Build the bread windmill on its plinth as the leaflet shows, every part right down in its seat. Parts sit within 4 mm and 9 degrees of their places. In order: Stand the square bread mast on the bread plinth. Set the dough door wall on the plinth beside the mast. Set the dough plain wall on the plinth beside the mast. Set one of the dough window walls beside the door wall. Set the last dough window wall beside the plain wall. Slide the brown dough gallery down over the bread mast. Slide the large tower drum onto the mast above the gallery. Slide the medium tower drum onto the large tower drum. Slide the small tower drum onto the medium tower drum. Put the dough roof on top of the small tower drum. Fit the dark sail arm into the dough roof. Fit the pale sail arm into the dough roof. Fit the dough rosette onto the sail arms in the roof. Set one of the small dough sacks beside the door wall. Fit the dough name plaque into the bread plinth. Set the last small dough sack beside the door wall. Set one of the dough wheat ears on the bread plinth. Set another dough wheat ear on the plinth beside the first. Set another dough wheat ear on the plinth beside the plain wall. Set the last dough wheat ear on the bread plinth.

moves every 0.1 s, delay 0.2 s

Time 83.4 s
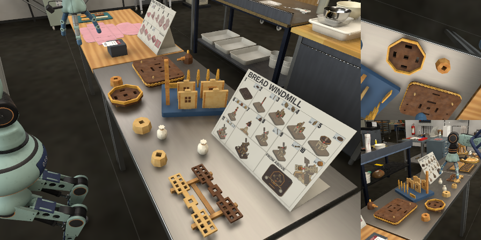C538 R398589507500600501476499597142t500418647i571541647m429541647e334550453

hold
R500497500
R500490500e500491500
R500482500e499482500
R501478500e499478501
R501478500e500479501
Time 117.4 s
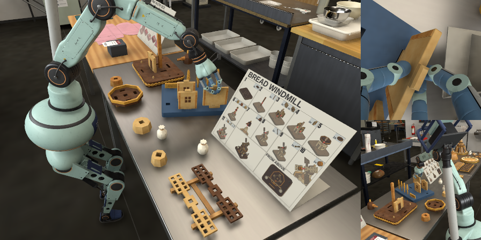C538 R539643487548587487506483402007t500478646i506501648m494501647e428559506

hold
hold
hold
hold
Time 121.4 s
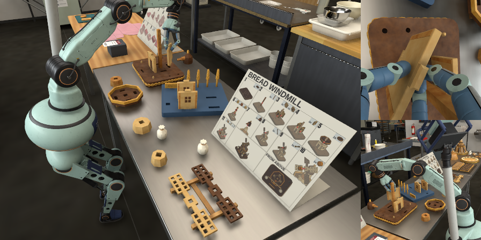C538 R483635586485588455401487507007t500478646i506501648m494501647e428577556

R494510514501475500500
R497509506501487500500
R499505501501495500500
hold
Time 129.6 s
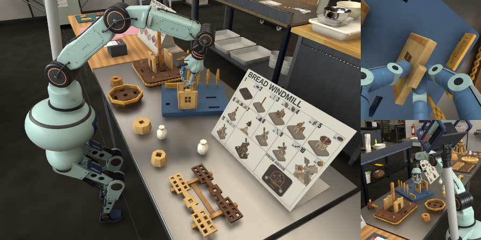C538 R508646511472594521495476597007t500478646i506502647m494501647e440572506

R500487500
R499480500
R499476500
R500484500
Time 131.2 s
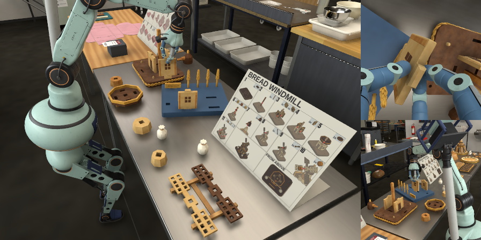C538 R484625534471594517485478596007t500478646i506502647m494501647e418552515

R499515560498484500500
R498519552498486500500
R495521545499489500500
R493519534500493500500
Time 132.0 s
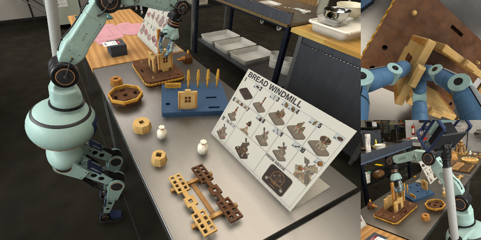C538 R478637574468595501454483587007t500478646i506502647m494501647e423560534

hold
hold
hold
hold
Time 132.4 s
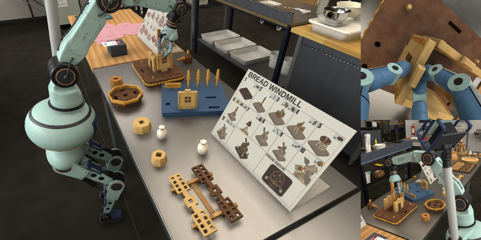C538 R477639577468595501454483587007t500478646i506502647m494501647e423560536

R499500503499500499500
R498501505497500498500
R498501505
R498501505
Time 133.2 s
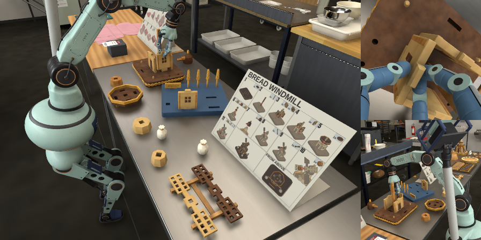C538 R477639579469595499453486587007t500478646i506502647m494501647e423560537

R498500505500504500500
R497500505500505500500
R498500503500505500500
R499500501
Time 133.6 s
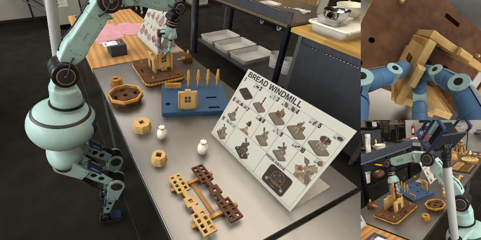C538 R476639581469595500458486589007t500478646i506502647m494501647e423561538

R500501500
R500502500
R500503500
R500504500
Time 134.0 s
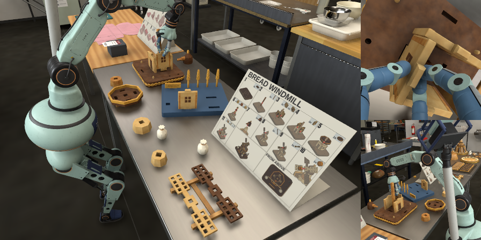C538 R476640582469595501461486591007t500478646i506502647m494501647e422560538

R500508500
R500511500
R500509500
R500505500
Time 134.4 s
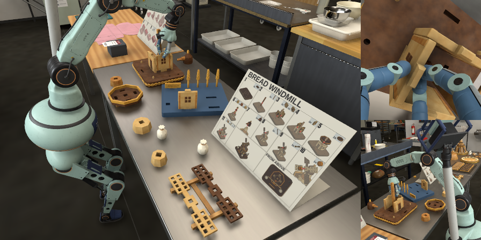C538 R476643582469595501461486591007t500478646i506502647m494501647e423561538

hold
hold
R500500500t500498499i501502500m499502500
hold
Ri501502500m499502500
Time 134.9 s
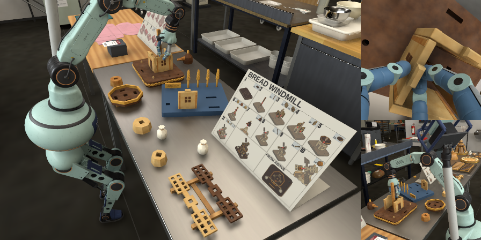C538 R476645582469595501461486591007t500478646i506502647m494501647e423561538

Rt500498500i501502500m499502500
Rt500496500i501502500m499502500
Rt500496501
Rt500495501i501501500m499501500
Rt500495501i502501500m498501500
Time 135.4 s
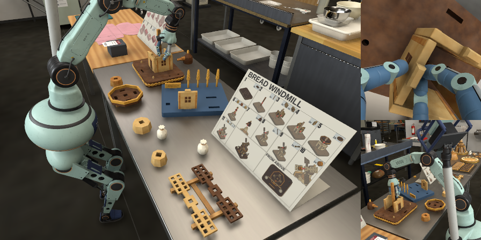C538 R476645582469595501461486591014t500473645i508505647m492504647e423561538

hold
Rt500496500
Ri502501500m498501500
hold
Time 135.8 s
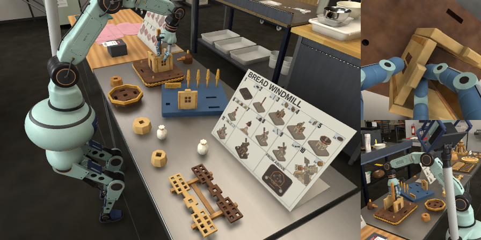C538 R476645582469595501461486591020t500468646i510506647m491505647e423561538

Ri502501499
R500498501m499501500
R500494502
R499486501
R500478497501501500500
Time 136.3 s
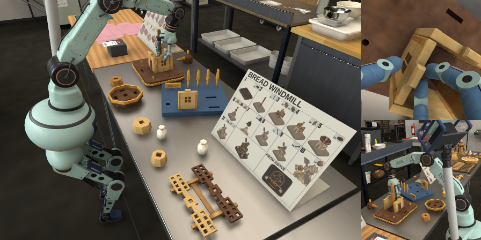C538 R476645582469595501461486591024t500466646i511507646m489506647e423561538

R506474483501504500500
R512475468502506500500
R517479456502507500500
R521484448502507501500
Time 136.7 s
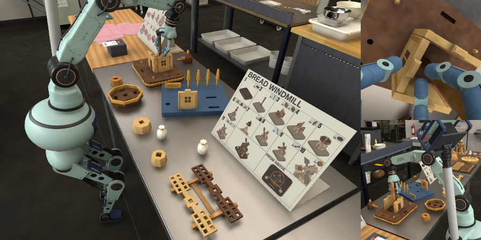C538 R477636579470595503463486592025t500466646i512507646m489507647e422559536

R523487444501507501500
R523490444501506500500
R522493444501505500500
R522495444501505500500
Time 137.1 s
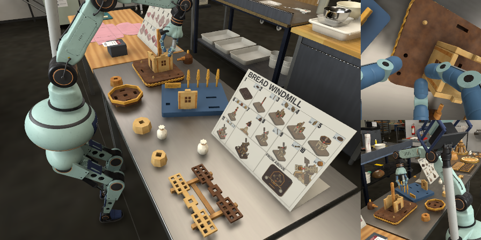C538 R485628558470595509473482595025t500466646i512507646m489507647e422557526

R523497444501505500500
R523498443501505500500
R522500444501505500500
R521502444500505500500
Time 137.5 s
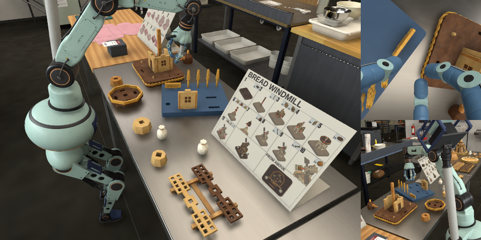C538 R495626533471595514481480596025t500466646i512507646m489507647e428559517

R519505445500504501500
R517508447501504501500
R513512455501504500500
R509514463500503500500
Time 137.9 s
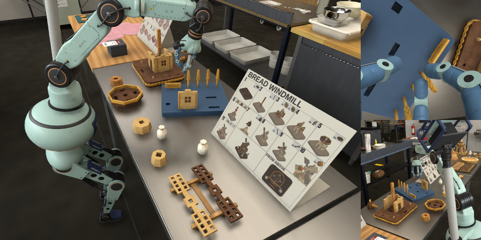C538 R505626508471594518488478597025t500466646i512507646m489507647e436567506

R505516473500503500500
R501516483
R499511492500501500500
hold
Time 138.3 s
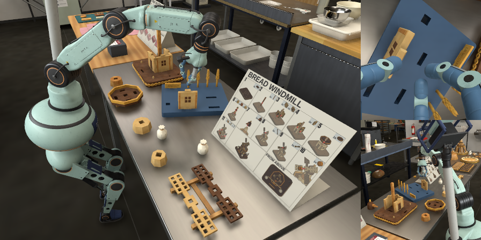C538 R509632491472594521493476597025t500466646i512507646m489507647e442575497

hold
hold
R500511502
R500521503499500499500
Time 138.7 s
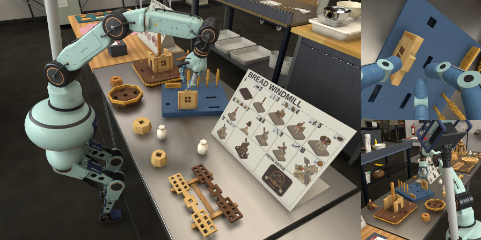C538 R509635489472594521494476597025t500466646i512507646m489507647e442575496

R501522502
R501518501
R500511500
hold
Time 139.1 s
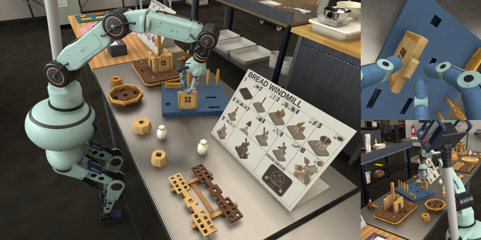C538 R509641490473594521494477597025t500466646i512507646m489507647e442575497

hold
hold
R501504498t500504500i496498500m505497499
R501507497
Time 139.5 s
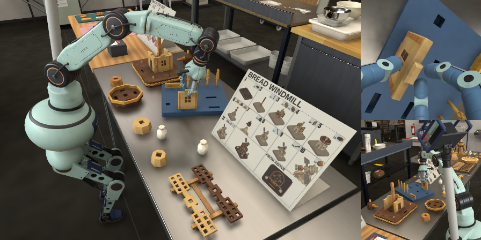C538 R509644490473594520494477597025t500466646i512507646m489507647e442575497

Rt500504500i496498500
R500501499t500504500i496498500m504497500
Rt500504500i496498500m503498500
Rt500504500i496497500m503498500
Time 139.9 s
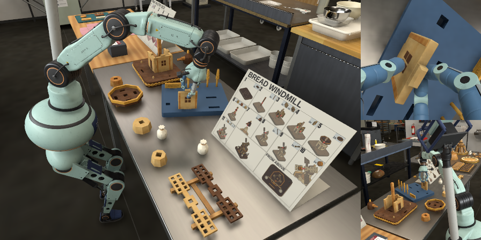C538 R509646489473594520494477597017t500470646i509505646m493504646e442575497

Rt500504501i496498500
Rt500504500i496498499
Rt500505500
Rt500503500
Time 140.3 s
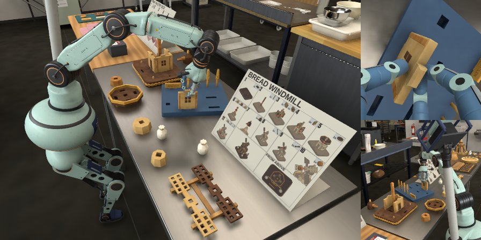C538 R509646489473594520494477597011t500475646i507503648m494503647e442575497

Rt500503499i493496496m506497497
Rt500504498i491495495m509496495
hold
Rt500505498i491495495
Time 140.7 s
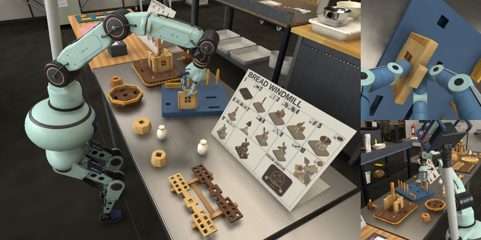C538 R509646489473594520494477597009t500477647i506503648m493503648e442575497

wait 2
Rm509497496
R500499500
R500497500
R500495500
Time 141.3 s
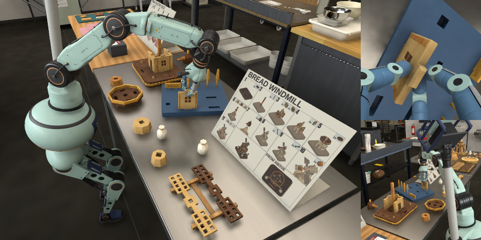C538 R509646489473594520494477597007t500478646i506502647m494501647e442575497

R499491500
R499487500
R500481500
R500477500
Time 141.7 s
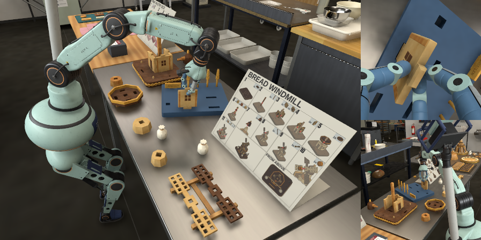C538 R509643489473594520494477597007t500478646i506502647m494501647e442575497

R500484500
hold
hold
R500500500
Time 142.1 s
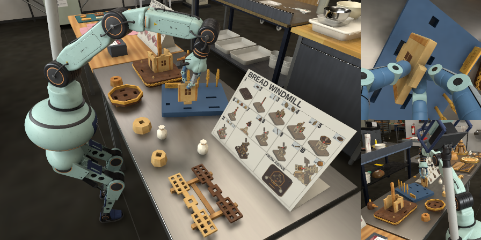C538 R509636489473594520494477597007t500478646i506502647m494501647e441574497

R498498502500502501500
R491492512500511501500
R482484524499521500500
R474477536499527500500
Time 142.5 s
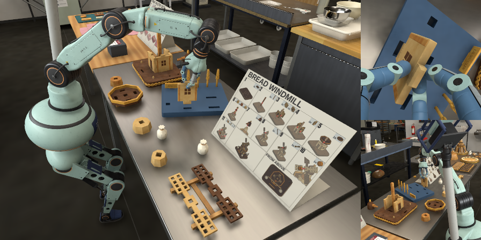C538 R508636490473594521498477597007t500478646i506502647m494501647e441574497

R470474544499530501500
R470474547499531502500
R471474549499531502500
R470474551500531502500
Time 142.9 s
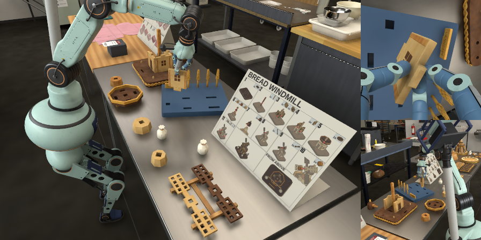C538 R497626507483594529537479590007t500478646i506502647m494501647e426558504

R470476551500530502500
R471477552500530501500
R472477554500530501500
R472478554500530501500
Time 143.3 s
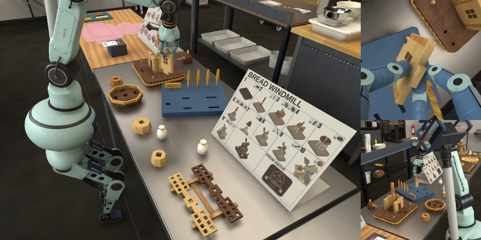C538 R485616529495594533575481564007t500478646i506502647m494501647e405545511

R473481552500529502500
R475483550500527501500
R476485550500527501500
R478488548500526501500
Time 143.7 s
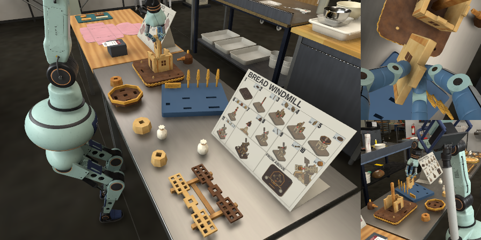C538 R473607553508594532595483525007t500478646i506502647m494501647e386539514

R480490546500525501500
R482493545500524500500
R483496544500524500500
R484500545500526501500
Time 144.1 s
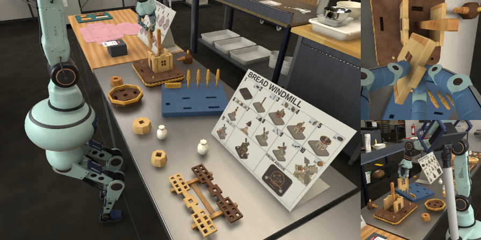C538 R464603573518595525598485487007t500478646i506502647m494501647e379537511

R486505544500527501500
R489513545500528500500
R492522544501529500500
R499536538501529500500
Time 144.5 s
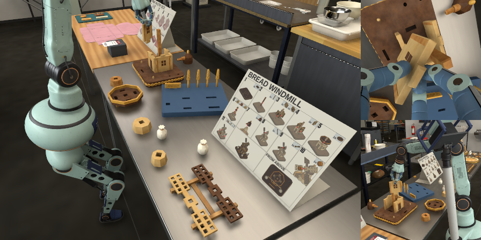C538 R457604592525596515586485451007t500478646i506502647m494501647e384538515

R506548529500528500500
R512550516500521500500
R514547505501515499500
R514538498501510499500
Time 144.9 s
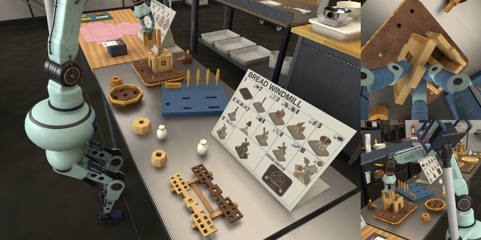C538 R458621607529596503559485420007t500478646i506502647m494501647e394543531

R512529495500506500500
R509520493500503500500
R506512493
R503505495
